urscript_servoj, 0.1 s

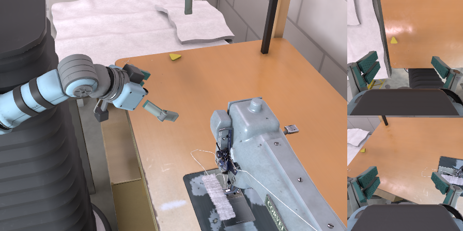R joints -10 -5 124 19 -67 -18, 410 -116 913, 71 34 -62, 32 -93 -15, 120. L joints 63 0 42 0 -105 0, 552 212 977, 0 0 -100, 0 -100 0, 120. Torso joints 409. Camera 269 -779 1442, 19 73 -65, 97 -25 0
servoj([-0.1739, -0.0897, 2.1580, 0.3300, -1.1761, -0.3121]) # right
rq_move(0) # right
servoj([1.1055, -0.0007, 0.7357, -0.0009, -1.8413, -0.0005]) # left
rq_move(0) # left
set_torso([0.409])

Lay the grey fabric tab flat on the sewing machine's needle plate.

halt
